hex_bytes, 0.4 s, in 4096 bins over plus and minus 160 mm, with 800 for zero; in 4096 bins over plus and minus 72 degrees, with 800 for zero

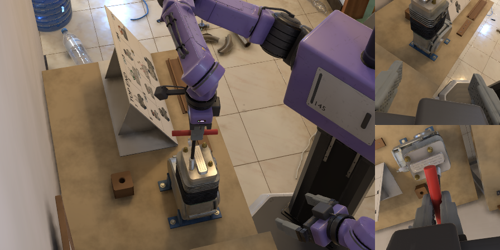R 74 1143 828, -1 100 0, 8 0 -100, 13. L 313 1227 664, -53 59 61, 75 0 66, 94. Base. Camera 1592, 4 80 60, 100 -5 0

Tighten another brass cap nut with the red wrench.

7FD8267F78067FECDFE84800800800800800800000800800800
